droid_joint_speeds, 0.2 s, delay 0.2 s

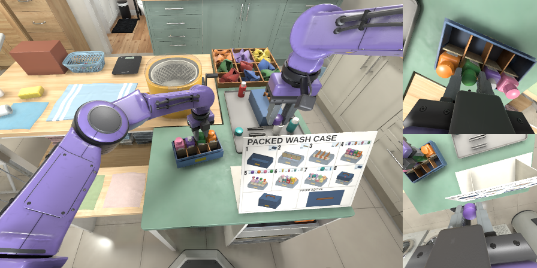R joints 165 21 22 109 -5 -79 51, 452 -199 352, 0 0 -100, 0 -100 0, 27. L joints 96 -4 51 50 -36 -78 -86, 597 2 92, 0 0 -100, -46 89 0, 33. Torso joints 794. Base. Head 0 52. Camera 125 0 703, 62 0 -79, 0 -100 0

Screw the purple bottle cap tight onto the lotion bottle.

[0.01, 0.01, 0.00, -0.01, 0.01, -0.02, 0.00, 1.00, 0.13, -0.12, -0.31, 0.01, 0.33, 0.14, 1.75, 0.65, -0.006, 0.000, 0.000, 0.00, 0.00, 0.00]
